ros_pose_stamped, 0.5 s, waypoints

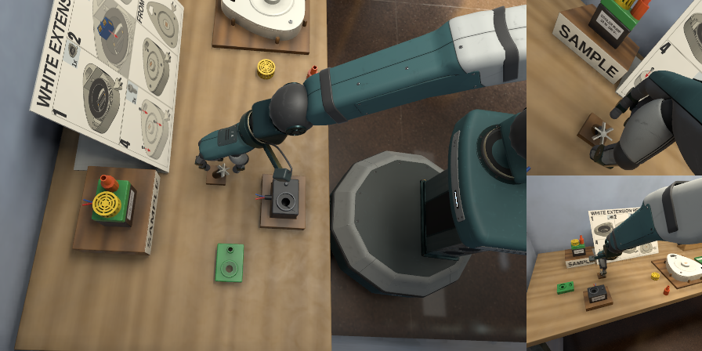R 664 120 47, 0 7 -100, 100 7 0, 27, tips 15 18 124, 15 76 125, 6 44 74. Camera 604 366 769, -3 -32 -95, -99 -11 7
pose: {position: {x: 0.6639, y: 0.1198, z: 0.0472}, orientation: {x: -0.681, y: -0.732, z: -0.026, w: 0.025}}
gripper: {position: 0.0274}
thumb: {thumb_x: 0.0152, thumb_y: 0.0176, thumb_z: 0.1243}
index: {index_x: 0.0151, index_y: 0.0763, index_z: 0.1252}
middle: {middle_x: 0.0064, middle_y: 0.0436, middle_z: 0.0739}

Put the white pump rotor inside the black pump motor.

pose: {position: {x: 0.6636, y: 0.1195, z: 0.0351}, orientation: {x: -0.679, y: -0.733, z: -0.022, w: 0.023}}
thumb: {thumb_x: 0.0153, thumb_y: 0.0185, thumb_z: 0.1243}
index: {index_x: 0.0152, index_y: 0.0756, index_z: 0.1255}
middle: {middle_x: 0.0064, middle_y: 0.0435, middle_z: 0.0740}
